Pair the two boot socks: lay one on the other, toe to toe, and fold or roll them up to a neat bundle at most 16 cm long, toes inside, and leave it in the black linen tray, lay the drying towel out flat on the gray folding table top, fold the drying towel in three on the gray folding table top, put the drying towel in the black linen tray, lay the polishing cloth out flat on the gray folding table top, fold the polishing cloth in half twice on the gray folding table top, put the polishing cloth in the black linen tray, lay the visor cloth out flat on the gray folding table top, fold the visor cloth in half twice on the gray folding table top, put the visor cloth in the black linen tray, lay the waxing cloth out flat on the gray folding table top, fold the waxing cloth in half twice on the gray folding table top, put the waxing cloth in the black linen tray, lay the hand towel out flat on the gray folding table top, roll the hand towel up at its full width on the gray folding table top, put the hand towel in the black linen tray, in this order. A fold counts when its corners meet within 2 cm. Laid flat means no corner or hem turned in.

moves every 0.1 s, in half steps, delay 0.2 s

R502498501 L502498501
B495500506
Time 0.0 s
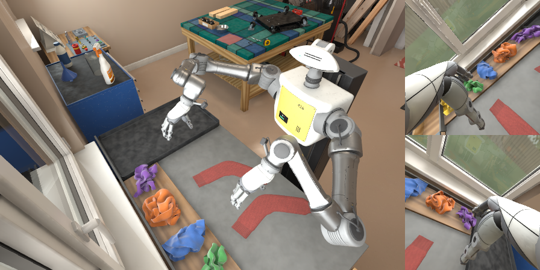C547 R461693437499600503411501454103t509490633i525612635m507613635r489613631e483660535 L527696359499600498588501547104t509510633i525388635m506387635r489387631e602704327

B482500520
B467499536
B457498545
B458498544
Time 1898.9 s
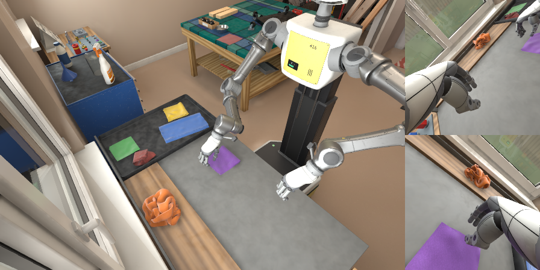C547 R494754441499600502420500440029t515528634i525574635m507574635r489574631e529709545 L571715372499600499596502529030t515472635i524426636m506426635r489426632e679637384

R517484517
R509490511
hold
hold
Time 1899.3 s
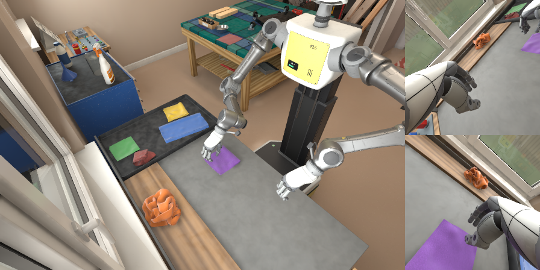C547 R498749445499600502420500440029t515528634i525574635m507574635r489574631e528710548 L571715372499600499596502529030t515472635i524426636m506426635r489426632e679637384

hold
R503498502499494502500t499496500i500504500m500504500r500504500
R503498502499484502500t499492500i500507500m500508500r500508500
R504498505500474500500t498489500i500510500m500510500r500510500
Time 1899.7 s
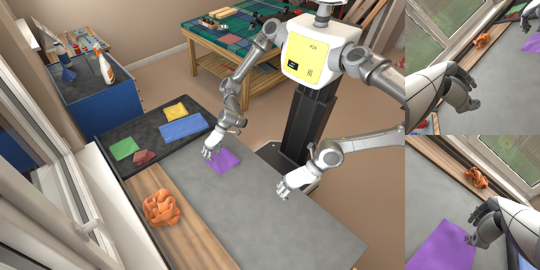C547 R499748445499600502420501440029t515528634i525574635m507574635r489574631e528710548 L571715372499600499596502529030t515472635i524426636m506426635r489426632e679637384

R505496503500466500500t498489500i500511500m500511500r500511500
R504498505500462500500t499492500m500508500
R504496505498462499500
R504496505498462499500e469474520
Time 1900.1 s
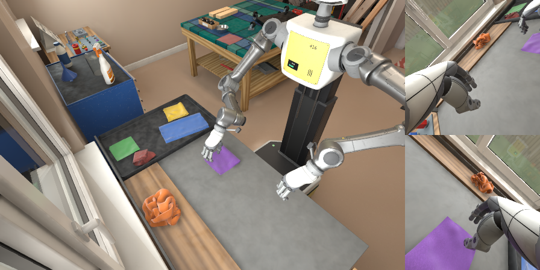C547 R499748446498600502431500427050t513517634i525584636m507584635r489585631e525709552 L571715372499600499596502529030t515472635i524426636m506426635r489426632e679637384

R507498505498462499500
R507498505500464497500
R505498506498464499500
R505498506498462499500
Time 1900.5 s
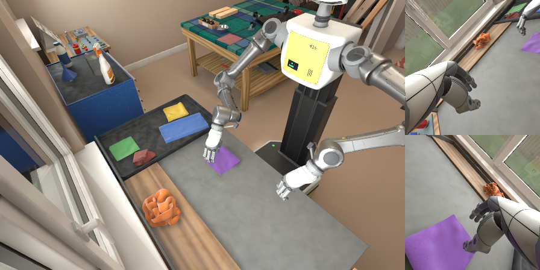C547 R500748446497600502454500411059t512513634i525588635m507589635r489589631e519704557 L571715372499600499596502529030t515472635i524426636m506426635r489426632e679637384

R505498506498462499500
R504496505500462500500
R505498506501462498500
R505498506501464498500
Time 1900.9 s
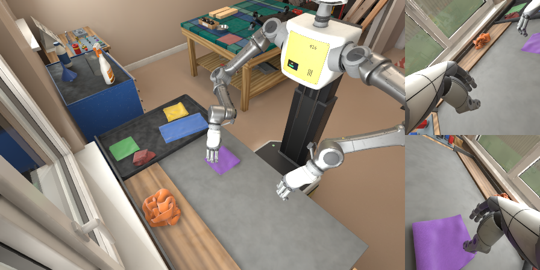C547 R501748447497600500480500402059t512513634i525588635m507589635r489589631e514699560 L571715372499600499596502529030t515472635i524426636m506426635r489426632e679637384

R505496506498464499500
R505496506498462499500
R504498508501462498500
R505498506501462498500
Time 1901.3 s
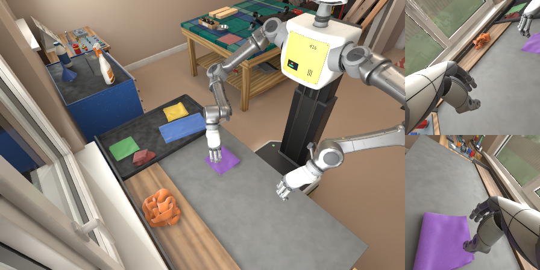C547 R502748448497600500504501400059t512513634i525588635m507589635r489589631e509692560 L571715372499600499596502529030t515472635i524426636m506426635r489426632e679637384

R507500507501462498500
R507498507500464500500
R507498507500464500500
R507500507501462498500
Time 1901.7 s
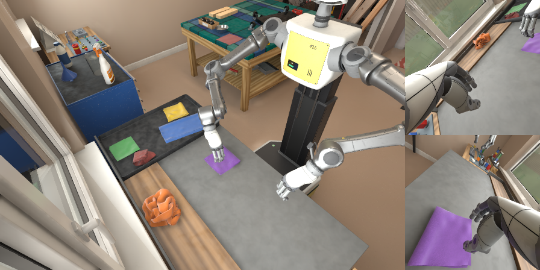C547 R503748449497600500535501406059t512513634i525588635m507589635r489589631e505686557 L571715372499600499596502529030t515472635i524426636m506426635r489426632e679637384

R505502506501462498500
R507502505500464500500
R508504506500464500500
R508504506500462500500
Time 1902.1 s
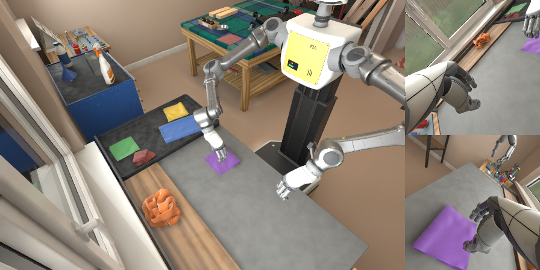C547 R504749450498600499559501419059t512513634i525588635m507589635r489589631e505683552 L571715372499600499596502529030t515472635i524426636m506426635r489426632e679637384

R508504506501462498500
R508504506501462498500
R507504505500464500500
R505506506500464500500
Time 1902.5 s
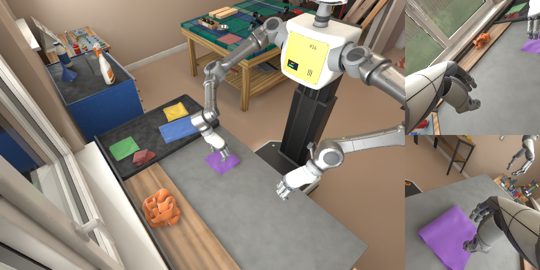C547 R505750451498600498579500439059t512513634i525588635m507589635r489589631e506682545 L571715372499600499596502529030t515472635i524426636m506426635r489426632e679637384

R505508506500464500500
R504508505502464501500
R504512505502466501500
R504524505502474501500
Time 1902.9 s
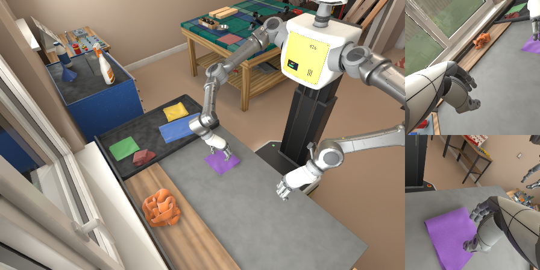C547 R506752451499600497593500462059t512513634i525588635m507589635r489589631e509681537 L571715372499600499596502529030t515472635i524426636m506426635r489426632e679637384

R502536504502482501500
R502536504500488500500
R502528504500492500500
R502516504
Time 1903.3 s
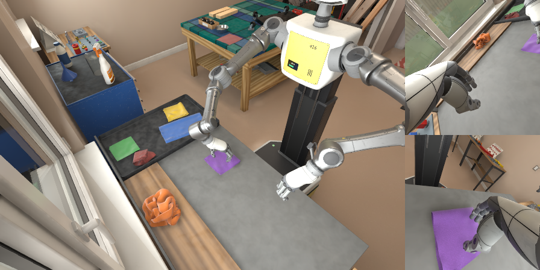C547 R506757451500600498598500481059t512513634i525588635m507589635r489589631e513681528 L571715372499600499596502529030t515472635i524426636m506426635r489426632e679637384

hold
hold
hold
hold
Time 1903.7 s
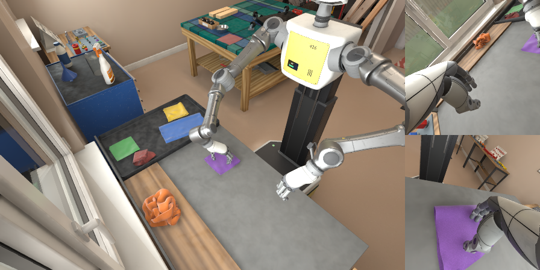C547 R506762451500600498599500485059t512513634i525588635m507589635r489589631e516682525 L571715372499600499596502529030t515472635i524426636m506426635r489426632e679637384

hold
R502496504
hold
R501496506
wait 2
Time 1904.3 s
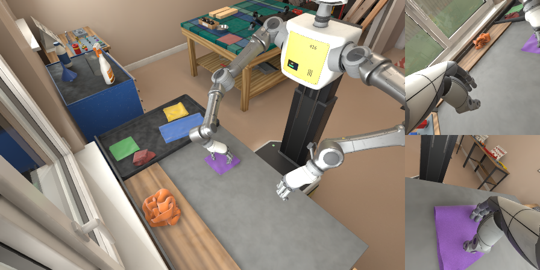C547 R506761451500600498599500485059t512513634i525588635m507589635r489589631e516682525 L571715372499600499596502529030t515472635i524426636m506426635r489426632e679637384

hold
R503500502
R502502504
R502502504
R502502504
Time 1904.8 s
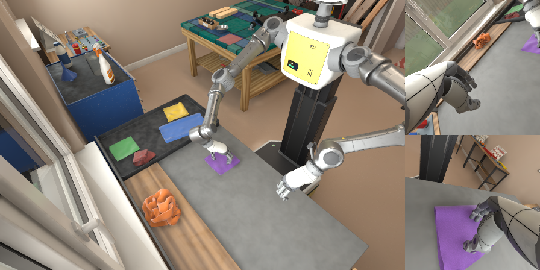C547 R506762451500600498599500485059t512513634i525588635m507589635r489589631e516682525 L571715372499600499596502529030t515472635i524426636m506426635r489426632e679637384

R502502504
R502502504
R500502503
hold
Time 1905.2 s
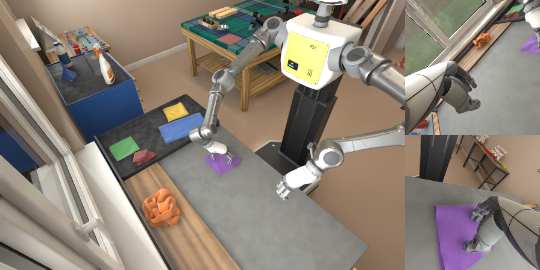C547 R506763451500600498599500485059t512513634i525588635m507589635r489589631e516682524 L571715372499600499596502529030t515472635i524426636m506426635r489426632e679637384

R502498504
hold
hold
hold
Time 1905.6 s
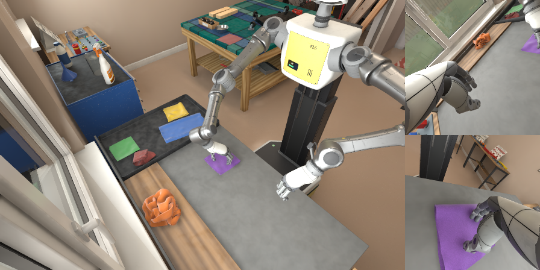C547 R506763451500600498599500485059t512513634i525588635m507589635r489589631e517682524 L571715372499600499596502529030t515472635i524426636m506426635r489426632e679637384

R502500504
hold
R502502504
R500502503
R502502504
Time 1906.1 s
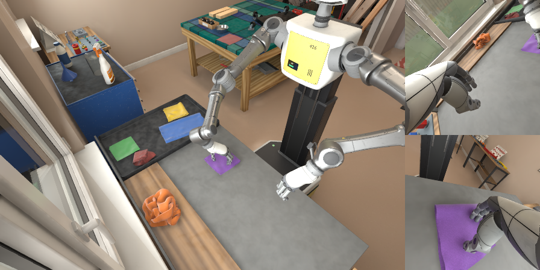C547 R506764451500600498599500485059t512513634i525588635m507589635r489589631e517682524 L571715372499600499596502529030t515472635i524426636m506426635r489426632e679637384

R502502504
hold
hold
hold
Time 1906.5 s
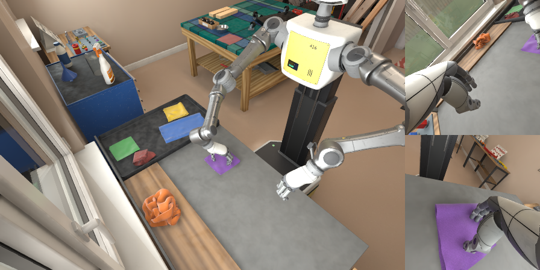C547 R506764451500600498599500485059t512513634i525588635m507589635r489589631e518683523 L571715372498600499596502529030t515472635i524426636m506426635r489426632e679637384

R502502504500506500500
R502502504500520500500
R501502506500532500500i500501500
R500500507500536500500m499500501
R501502506498536499500
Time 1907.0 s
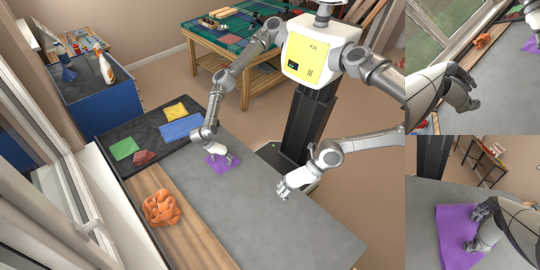C547 R507764451499600498598500479059t512513634i525588635m507589635r489589631e516683526 L571715371499600499596502529030t515472635i524426636m506426635r489426632e679637384

R500502503497536500500
R500502503499536502500
R500502503500538500500
R500502503498538499500
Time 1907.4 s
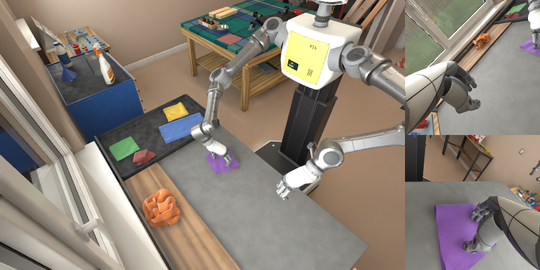C547 R507764452498600498589501455059t512513634i525589635m506589635r489589631e513687537 L571715372498600499596502529030t515472635i524426636m506426635r489426632e679637384

R499504504498538499500t500500501
R499504504500538500500
R502502504500538500500
R504504508499538502500
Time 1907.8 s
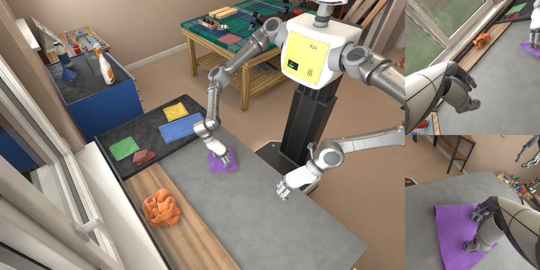C547 R507764452498600498574500433059t512513634i525589635m506589635r489589631e511691546 L571715372499600499596502529030t515472635i524426636m506426635r489426632e679637384

R509504511499538502500
R512504514500540500500t500500499m500501500
R515504513498540499500t500502499i500497500m500498500r500498500
R517504514498538499500t500507499i500495500m500496500r500494500
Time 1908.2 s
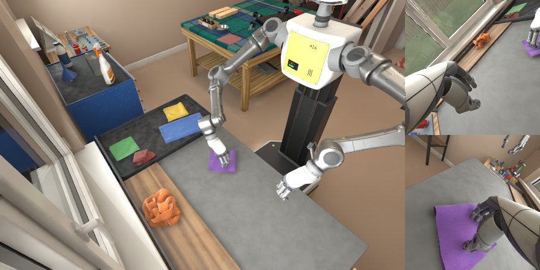C547 R508764452497600499553501415060t512513635i525589635m506589635r489589631e511694555 L571715372498600499596502529030t515472635i524426636m506426635r489426632e679637384

R517504514500538500500t500509499i499494499m500495499r500494500
R517504514500540500500t500506500r500494500
R515504513500540500500t500503500i500497500m500496500r500495500
R515504513500538500500r500496500
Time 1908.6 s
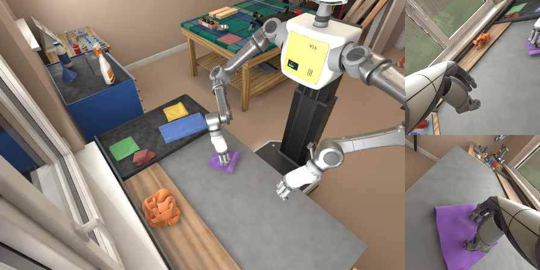C547 R511764455498600500528501404052t513517634i525585635m506586635r489584631e514700563 L571715372499600499596502529030t515472635i524426636m506426635r489426632e679637384

R518504513500538500500t499499500r500497500
R517504514499540502500i500498500m501498500r500497500
R517504514499540502500
R515504513500540500500m500498500
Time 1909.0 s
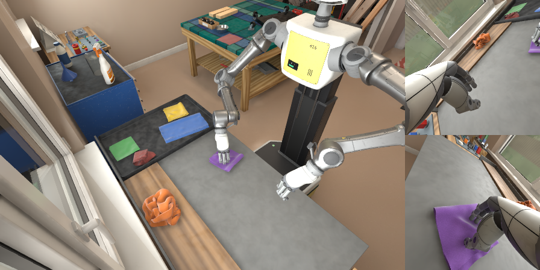C547 R514764457498600501500501400046t514520634i525583635m506583635r489579631e522709568 L571715372499600499596502529030t515472635i524426636m506426635r489426632e679637384

R515504513500540500500r500499500
R515504513500540500500
R517504514502540501500r500499500
R517504514502538501500
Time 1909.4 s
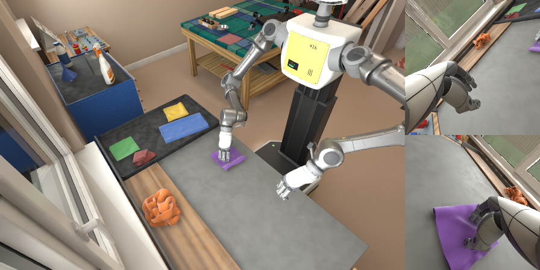C547 R517764459498600501471500404045t514520634i525581635m506581635r489577631e532718570 L571715372499600499596502529030t515472635i524426636m506426635r489426632e679637384

R515504513499538502500
R515504513500540500500
R516504512502540501500
R516504512502540501500
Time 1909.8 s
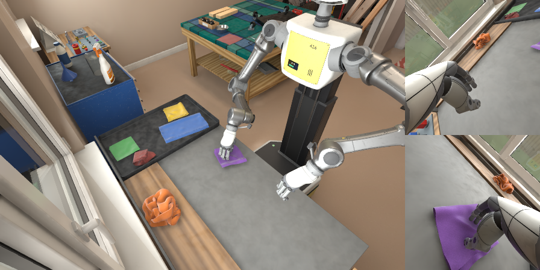C547 R520764461498600501446500416045t514520634i525581635m506581635r489576631e543725569 L571715372499600499596502529030t515472635i524426636m506426635r489426632e679637384

R515504513502538501500
R515504513500538500500
R517504514500538500500
R515504513502538501500
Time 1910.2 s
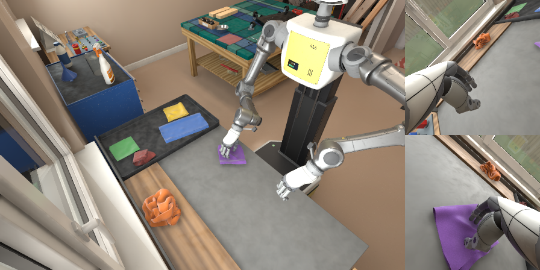C547 R523764462499600502424500435045t514520633i525581635m506581635r489576631e554730565 L571715372499600499596502529030t515472635i524426636m506426635r489426632e679637384

R515504513502538501500
R516504512502538501500
R516504512502538501500
R515504513500538500500
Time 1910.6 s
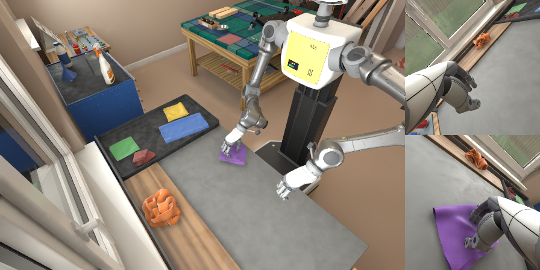C547 R526764464500600502410500457045t514520633i525581635m506581635r489576631e564732561 L571715372499600499596502529030t515472635i524426636m506426635r489426632e679637384

R515504513500536500500
R514504512502536501500
R514504512503536500500
R514504512503536500500
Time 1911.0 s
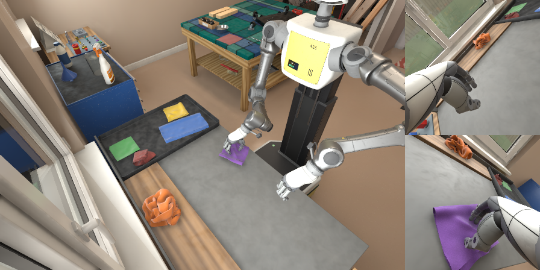C547 R529764466500600502401500483044t514521633i525581635m506581635r489576631e573734555 L571715372499600499596502529030t515472635i524426636m506426635r489426632e679637384

R515504513500536500500
R512504511500528500500
hold
hold
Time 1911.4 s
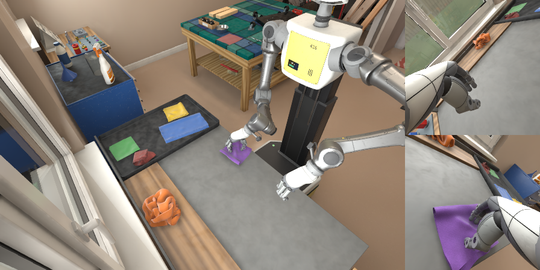C547 R531764468501600502400500509044t514521633i525581635m506581635r489576631e580733549 L571715372499600499596502529030t515472635i524426636m506426635r489426632e679637383

hold
R503504502t500498500i500501500r500501500
R508504503t499495501i500504501m500504501r500506501
R510504502t499493500i500507500m500507500r500512500
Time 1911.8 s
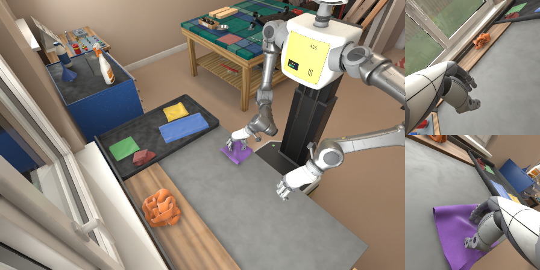C547 R532764468501600502401500514044t514520633i525581635m506581635r489576631e581733548 L571715372499600499596502529030t515472635i524426636m506426635r489426632e679637383

R512504501t499492500i500507500m500508500r500513500
R510504502t499493500i500506500m500507500
Rt499493500i500504500
Rm500504501
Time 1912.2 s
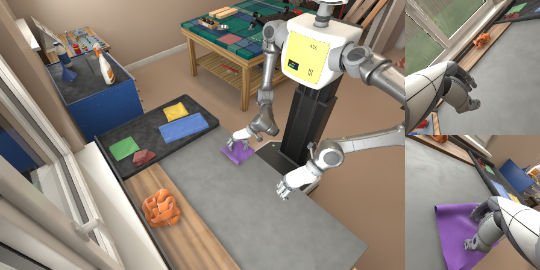C547 R534764468501600502401500514056t513516633i525588635m506588635r489588631e582733548 L571715372499600499596502529030t515472635i524426636m506426635r489426632e679637383

Rt499495501i500502500
Rt499495501
Ri500501500
Ri500499500
Rt499495500i499500500
Rt500503499i500497500m500499500r500497500
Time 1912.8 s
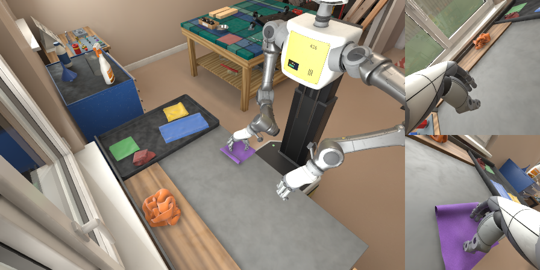C547 R534764468501600502401501514062t512512634i525591635m506590635r489590631e582733548 L571715372499600499596502529030t515472635i524426636m506426635r489426632e679637383

R505502506t500510499i500494500m500497500r500495500
R509502509t501516498i500491499m500495499
R510502510t501512499m500495500r500495500
R510502510t500506500i500495500m500495500r500494500
R510502510t499501500m500496500r500494500
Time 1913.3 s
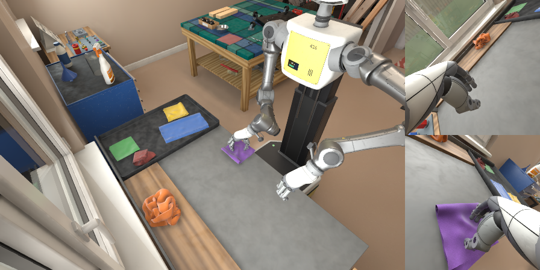C547 R535764469501600502401501514047t514522633i525584635m506587635r489586631e583733548 L571715372499600499596502529030t515472635i524426636m506426635r489426632e679637383

R512502511t499499500m500496500r500494500
R512502511t499498500i500498500m500496500
R510502510r500497500
Rt499497501i500499500
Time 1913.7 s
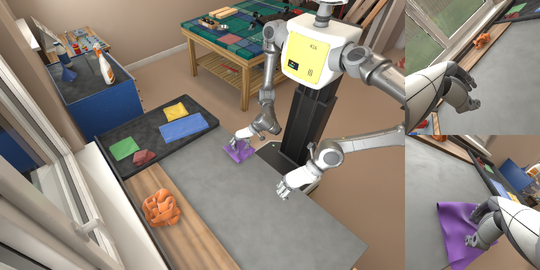C547 R538764470501600502401500514040t515525633i525582635m506582635r489578631e585734550 L571715372499600499596502529030t515472635i524426636m506426635r489426632e679637383

Rr500498500
hold
Ri500499500
Rr500499500
R502502504
R502500504m500499500
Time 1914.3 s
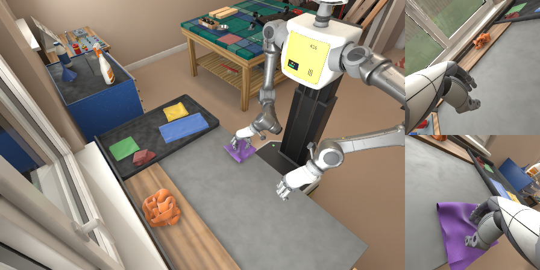C547 R538764471501600502401501514040t514524634i525580635m506580635r489575631e586734551 L571715372499600499596502529030t515472635i524426636m506426635r489426632e679637383

R503488502500498503500e480500501
R504474501501496506500e463498504
R503468502501496506500e455496505
R502470504500496503500t499496500i500503500m500504501r500509500e457496502
R502482504t499493500i500507500m500508501r500513500
